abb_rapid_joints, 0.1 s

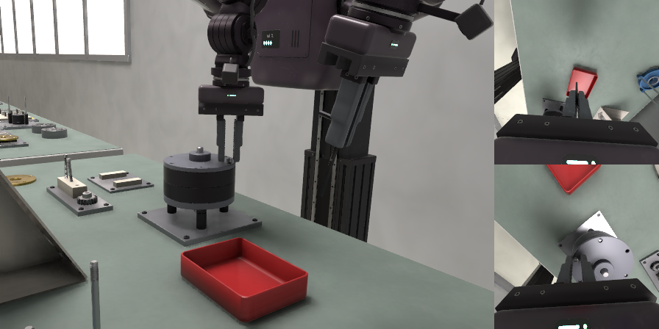R joints 105 -10 -105 88 -72 15 134, 378 126 137, 0 0 -100, 82 -57 0, 16. L joints 142 70 -143 91 -81 29 24, 460 428 222, 4 -26 -97, 99 14 0, 5. Torso joints 778. Base. Camera 855 725 293, -64 -74 -22, -76 65 4
T_ROB_R: MoveAbsJ [104.8,-9.9,-105.4,88.4,-72.4,14.9,133.6], vmax, fine, tool0;
T_ROB_R: g_MoveTo 15.6;
T_ROB_L: MoveAbsJ [141.8,70.2,-142.8,90.7,-80.8,29.1,23.9], vmax, fine, tool0;
T_ROB_L: g_MoveTo 4.6;
Set_torso [777.8];
Set_base [0.0,0.0,0.0];

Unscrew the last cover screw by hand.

T_ROB_R: MoveAbsJ [104.7,-10.0,-105.4,88.5,-72.4,14.8,133.6], vmax, fine, tool0;
T_ROB_R: g_MoveTo 10.6;
T_ROB_L: g_MoveTo 0.0;
